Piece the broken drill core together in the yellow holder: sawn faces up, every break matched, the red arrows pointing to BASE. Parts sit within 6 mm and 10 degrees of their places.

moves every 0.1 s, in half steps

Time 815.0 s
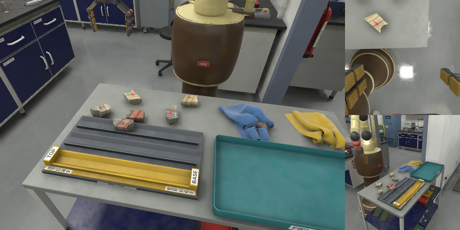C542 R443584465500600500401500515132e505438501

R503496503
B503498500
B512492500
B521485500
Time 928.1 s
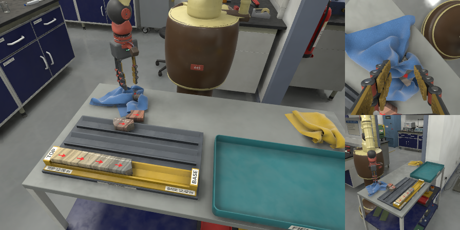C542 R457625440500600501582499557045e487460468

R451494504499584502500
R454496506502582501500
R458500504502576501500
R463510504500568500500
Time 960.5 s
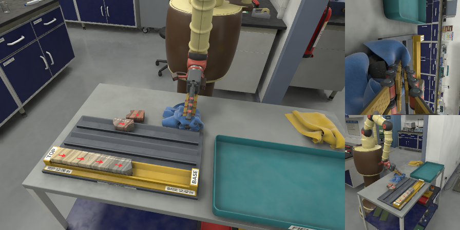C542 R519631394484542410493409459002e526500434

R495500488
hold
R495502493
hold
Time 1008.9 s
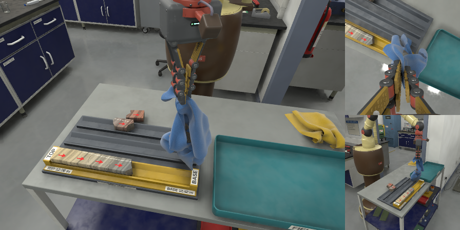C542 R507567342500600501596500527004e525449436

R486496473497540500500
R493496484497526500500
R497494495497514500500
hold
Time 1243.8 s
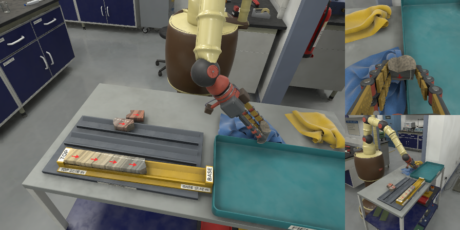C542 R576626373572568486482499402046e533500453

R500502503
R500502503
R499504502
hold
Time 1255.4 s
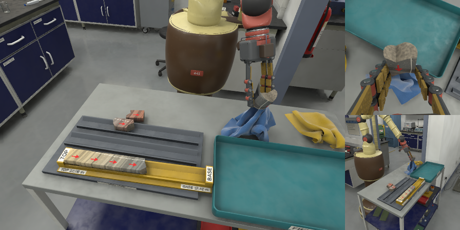C542 R571601383519590460408502461046e546462481

R499496502494446495500
R500494503492440494500
R500494503492436494500e480540489
R499496504492434494500e484526463
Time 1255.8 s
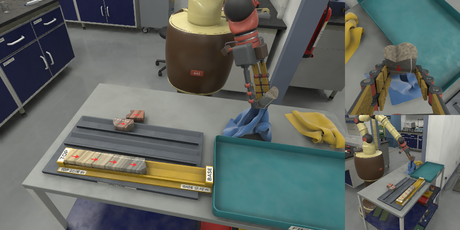C542 R571601383535587466428502431046e542472484

R499498504495444493500e485516452
R499494502497470495500
R499496504498490499500
hold
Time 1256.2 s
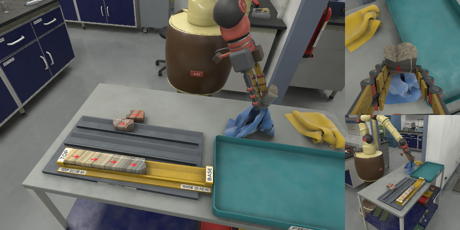C542 R571601383547585477453502412046e540474479

hold
hold
R497496500
R496496499
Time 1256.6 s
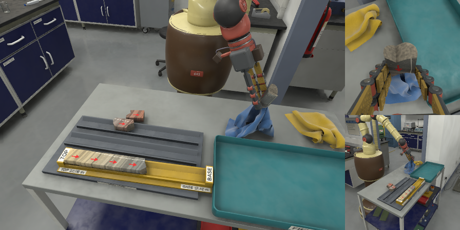C542 R571601383547585477453502412046e540474479

R497496500
hold
hold
R497496503
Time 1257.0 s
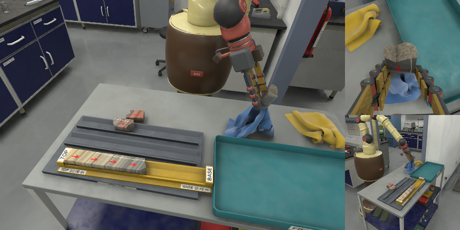C542 R571601383547585477453502412046e540474479

R497496503500486497500
R499496504498462493500
R497496503496442492500
R497496503498436490500
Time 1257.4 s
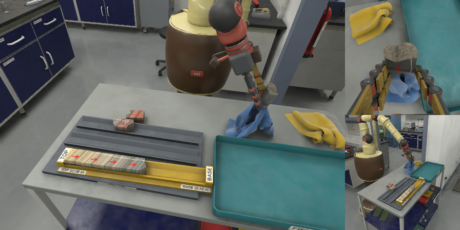C542 R571601383554583488476502403046e538478473

R499496504499434492500
R501496506500436490500
R499494507500436490500
R496494507502436491500
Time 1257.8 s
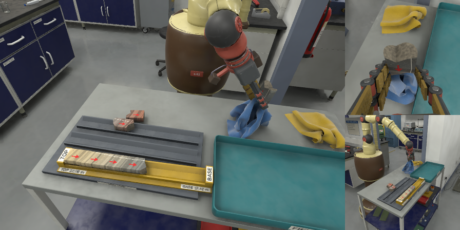C542 R571601384558580516523502403046e536485459

R498496506502436491500
R498496506505436491500
R498496506505436491500
R496494505505436494500
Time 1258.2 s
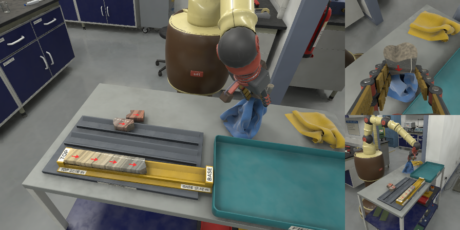C542 R571601384549575544565502424046e539494444

R496496507507436495500
R496496507507436495500
R496496507507436495500
R496496505508436496500
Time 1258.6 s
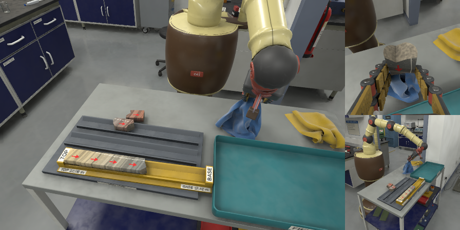C542 R570601385526572565592502462046e546502434

R496496505508444499500
R496496505506458499500
R496494505504468498500
R496494505503472500500
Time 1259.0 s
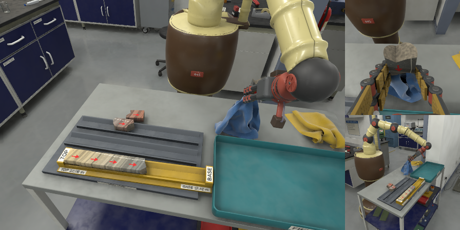C542 R570601385503568573600502495046e553507429

R496496502503478500500
R499496502502486501500
hold
hold
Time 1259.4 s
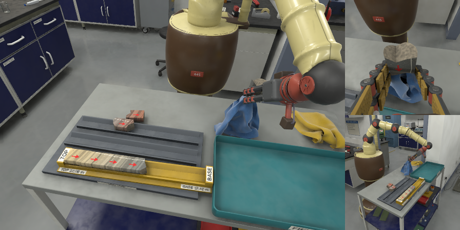C542 R569601385494567574600502506046e556509428

hold
hold
R499496504
hold
hold
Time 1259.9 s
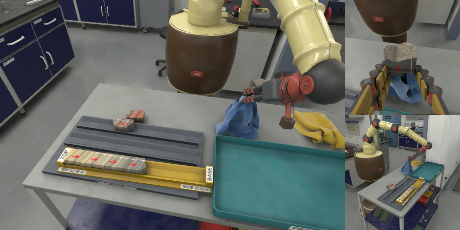C542 R569601385494567574600502506046e556509429

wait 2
R497494503
hold
R498494506
Re497572513
hold
Re497574510
Re497574510
Re497572510
hold
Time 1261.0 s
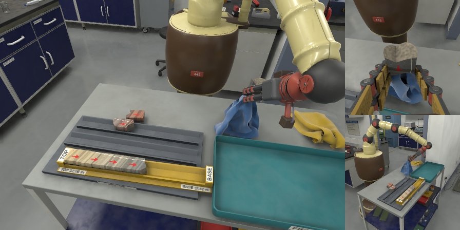C542 R569600386494567574600502506046e556508429

R498490499497500500500
R500482490493502499500
R502468478484504497500
R504456467476506498500
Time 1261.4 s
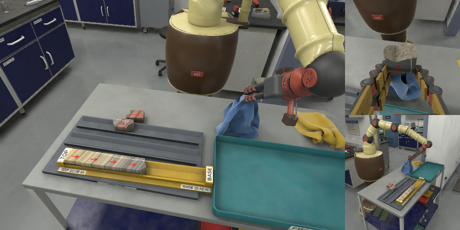C542 R570598383496571570600502504046e556505430

R504444457467508499500
R504438451464510499500
R503434448464510499500
R505436447463510501500
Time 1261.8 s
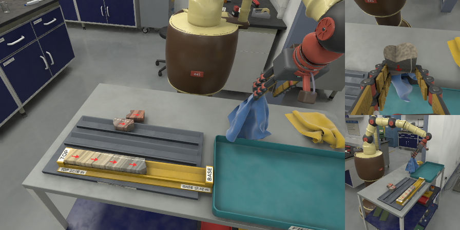C542 R571586373500586551600502497046e554494437

R508446437465510502500
R508462424467510502500
R506484414473510501500
R504500410476510501500
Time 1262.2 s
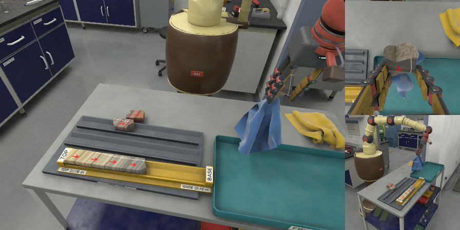C542 R573579360501595532600502490046e554490438

R503524420482510503500
R501544436487508503500
R499566460496506502500
R499574486504506501500
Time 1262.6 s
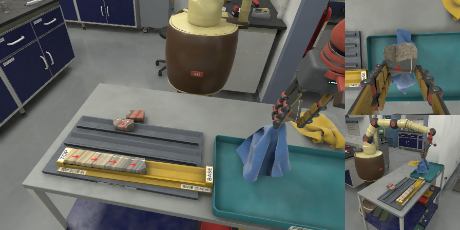C542 R573588343501597522599503484046e555499430

R499580504509504502500
R500584510512504502500
R500584510512504502500
R500582510512502502500
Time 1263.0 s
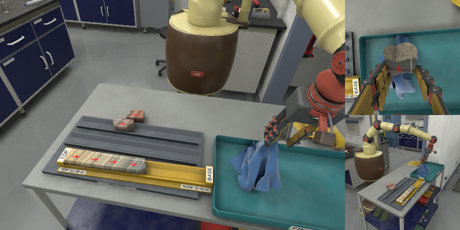C542 R574605343501595530598505481046e556511423

R500580510513502500500
R500578513513504500500
R499570517516504500500
R501556527520502501500
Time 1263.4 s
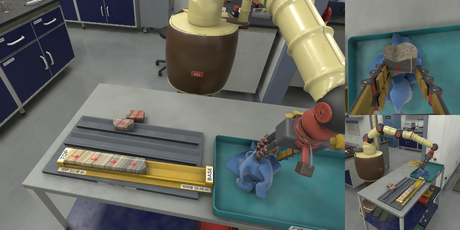C542 R574623345501592540597508479046e557526417

R503542531523502501500
R503534534523502501500e505576468
R501530537526502500500
R501528537526502500500
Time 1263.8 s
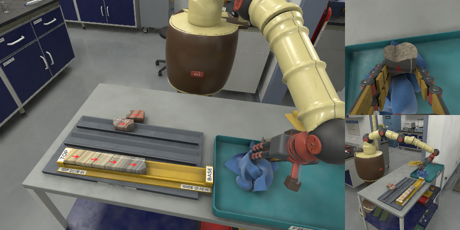C542 R575631351501584555597513480046e558538412

R501526534523502501500
R502518530517500501500
R502510523510500500500
Re502522494
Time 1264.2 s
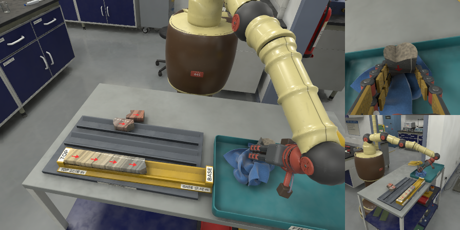C542 R576636355500576565597516481046e559551410

hold
R496494507
hold
hold
